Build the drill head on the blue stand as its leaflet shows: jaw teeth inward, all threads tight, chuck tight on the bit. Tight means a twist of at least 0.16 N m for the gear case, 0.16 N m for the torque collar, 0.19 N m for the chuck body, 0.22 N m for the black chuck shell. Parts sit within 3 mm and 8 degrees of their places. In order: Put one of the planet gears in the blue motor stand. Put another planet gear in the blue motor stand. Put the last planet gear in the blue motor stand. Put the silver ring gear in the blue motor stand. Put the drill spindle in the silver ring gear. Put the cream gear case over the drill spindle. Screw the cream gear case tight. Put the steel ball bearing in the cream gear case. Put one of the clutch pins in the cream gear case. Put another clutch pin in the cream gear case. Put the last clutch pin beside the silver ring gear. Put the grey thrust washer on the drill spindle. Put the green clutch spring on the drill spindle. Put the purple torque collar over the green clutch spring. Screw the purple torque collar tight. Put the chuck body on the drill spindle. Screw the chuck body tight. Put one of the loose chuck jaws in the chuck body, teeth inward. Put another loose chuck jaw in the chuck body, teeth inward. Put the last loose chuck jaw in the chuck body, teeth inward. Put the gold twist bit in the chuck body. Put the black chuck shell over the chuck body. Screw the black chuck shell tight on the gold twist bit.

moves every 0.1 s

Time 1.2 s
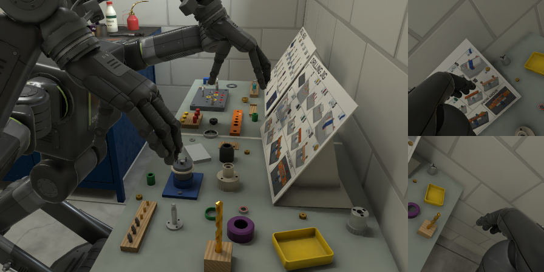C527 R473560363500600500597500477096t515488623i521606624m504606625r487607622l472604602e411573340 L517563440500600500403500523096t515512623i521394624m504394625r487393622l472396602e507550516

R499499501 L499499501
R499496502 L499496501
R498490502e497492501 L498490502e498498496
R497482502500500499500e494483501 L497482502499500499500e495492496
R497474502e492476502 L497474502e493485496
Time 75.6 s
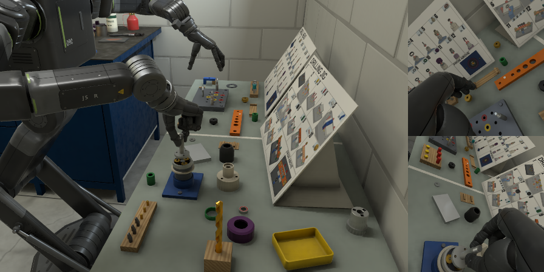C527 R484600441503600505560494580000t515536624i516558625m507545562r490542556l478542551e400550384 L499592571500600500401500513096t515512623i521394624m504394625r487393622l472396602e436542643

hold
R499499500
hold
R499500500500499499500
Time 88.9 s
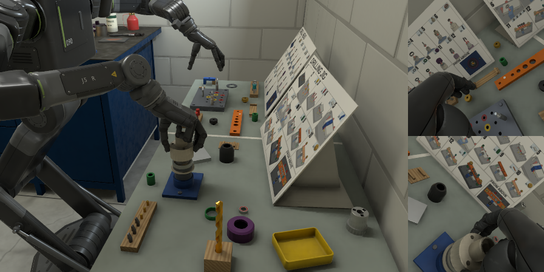C527 R484605441500600500599500512052t515512625i524579625m506579625r490542556l478542551e402551384 L499592571500600500401500513096t515512623i521394624m504394625r487393622l472396602e436542643

R500505500
R500505500
R500505500
R499506500
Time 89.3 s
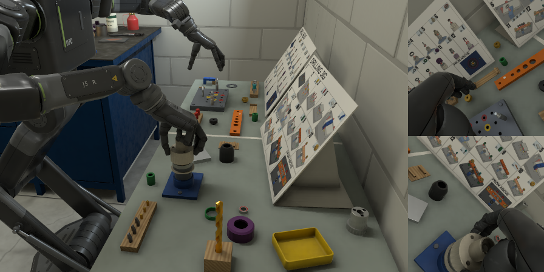C527 R484607441500600500599500512052t515512625i524579625m506579625r490542556l478542551e402552385 L499592571500600500401500513096t515512623i521394624m504394625r487393622l472396602e436542643

R499506500
R500506500
R500506500
R500505500
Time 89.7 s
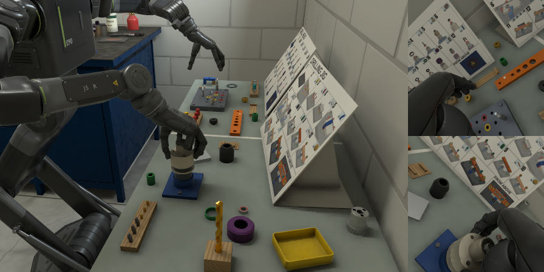C527 R484610441500600500599500512052t515512625i524579625m506579625r490542556l478542551e402553385 L499592571500600500401500513096t515512623i521394624m504394625r487393622l472396602e436542643

R499503500
hold
R499501500
R500501500t502522497r500501500
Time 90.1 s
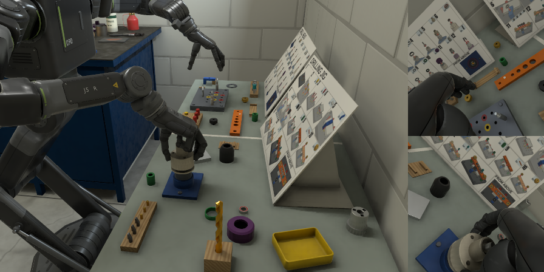C527 R484611441500600500599500512052t515512625i524579625m506580625r490542556l478542551e402553385 L499592571500600500401500513096t515512623i521394624m504394625r487393622l472396602e436542643

hold
hold
hold
R499499500
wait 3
R499499500500501500500
R499499500500506500500
